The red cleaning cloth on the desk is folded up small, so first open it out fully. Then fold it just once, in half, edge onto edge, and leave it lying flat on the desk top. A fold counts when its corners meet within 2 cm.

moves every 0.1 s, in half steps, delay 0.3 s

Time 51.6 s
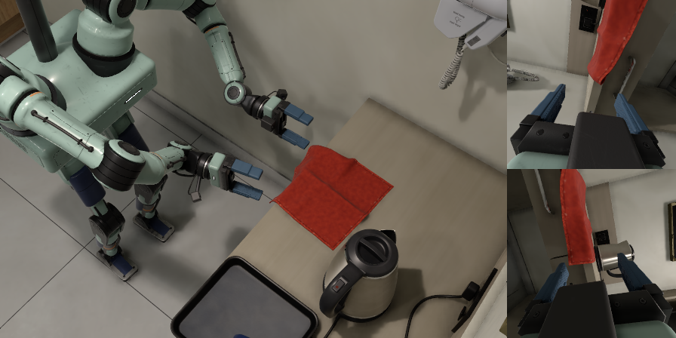C557 R510816439592500461499400498094e434760417 L543816479581500442499600499094e465782573

hold
R508506500
R518514496
R537522491
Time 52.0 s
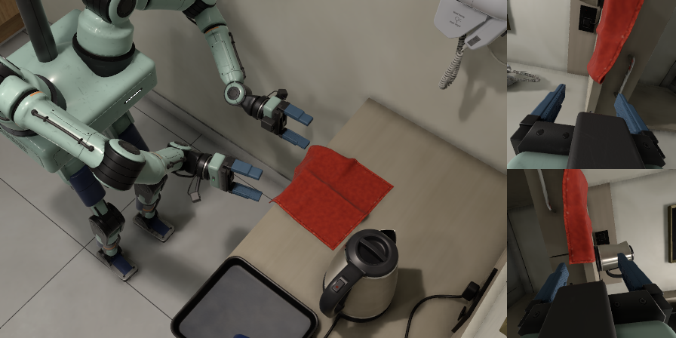C557 R510817438592500461500400500094e434760417 L543816479581500442500600500094e466782573

R552526484
R565520477
R568510471
R559502474
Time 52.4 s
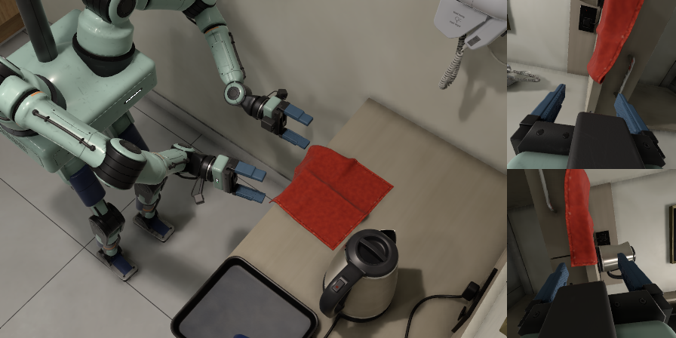C557 R513819438592500461500400500094e435761419 L543816479581500442500600500094e465782573

R542494480
R523482489
R503472497e499480484
R489464506e499476479
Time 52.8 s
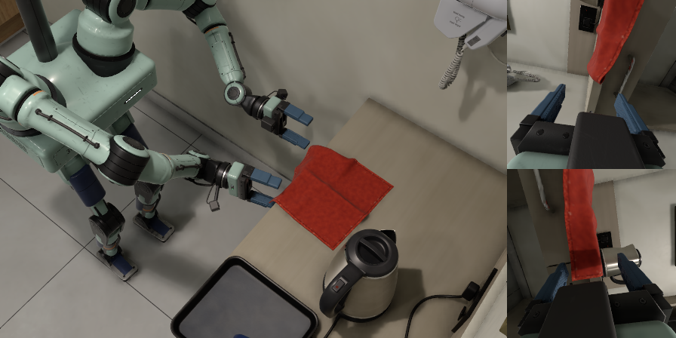C557 R522820434592499461500400501094e436763422 L543816479581500442500600500094e465782573

R477466511
R475466511 L500500500
R475468511
R479474510
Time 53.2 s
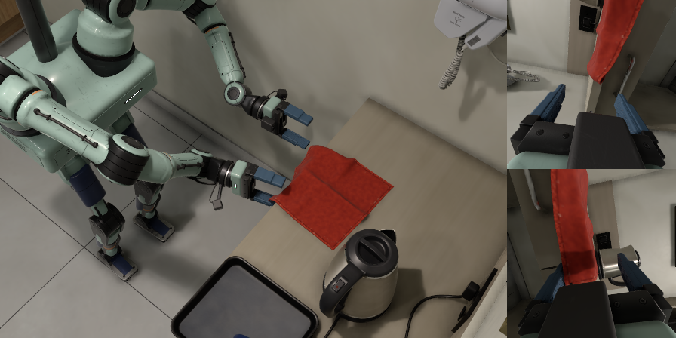C557 R524817433592500461500400500094e436761421 L543816479581500442500600500094e465782573

R486480509
R492488506
hold
hold
